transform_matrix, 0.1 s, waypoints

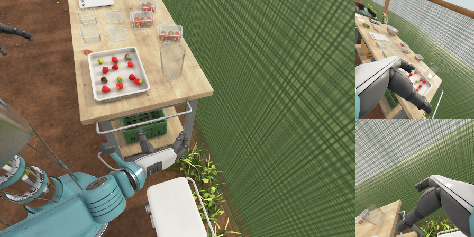R 258 -490 1111, 83 42 -37, 43 -90 -7, 96, tips 15 -12 123, 21 106 124, 4 106 125. L 323 95 1147, 19 -91 -36, -95 -26 15, 96, tips 15 12 123, 21 -106 124, 4 -106 125. Camera 0 -639 1611, 53 22 -82, 44 -90 5
right matrix: 0.358 0.429 0.829 0.258 0.102 -0.901 0.422 -0.490 0.928 -0.066 -0.366 1.111; gripper: 0.096; thumb: 0.015 -0.012 0.123; index: 0.021 0.106 0.124; middle: 0.004 0.106 0.125
left matrix: 0.234 -0.954 0.186 0.323 -0.319 -0.256 -0.913 0.095 0.918 0.155 -0.364 1.147; gripper: 0.096; thumb: 0.015 0.012 0.123; index: 0.021 -0.106 0.124; middle: 0.004 -0.106 0.125

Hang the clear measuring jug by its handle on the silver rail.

right matrix: 0.358 0.429 0.830 0.258 0.102 -0.901 0.422 -0.490 0.928 -0.066 -0.366 1.091
left matrix: 0.235 -0.954 0.186 0.323 -0.319 -0.256 -0.913 0.095 0.918 0.155 -0.364 1.127
